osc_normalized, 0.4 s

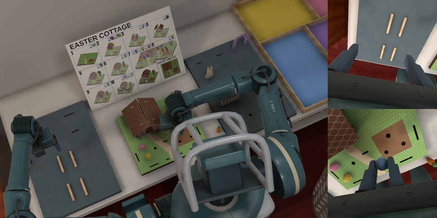R 388 -39 95, 0 -1 -100, -26 -97 1, 22. L 451 419 216, 0 0 -100, 1 -100 0, 90. Base. Camera -272 242 1614, 45 -16 -88, -41 -91 -4

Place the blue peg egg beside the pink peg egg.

[0.026, 0.471, -0.128, 0.004, -0.009, -0.001, 1.00, 0.000, 0.000, 0.000, 0.000, 0.000, 0.000, -0.63, 0.000, 0.000, 0.000]
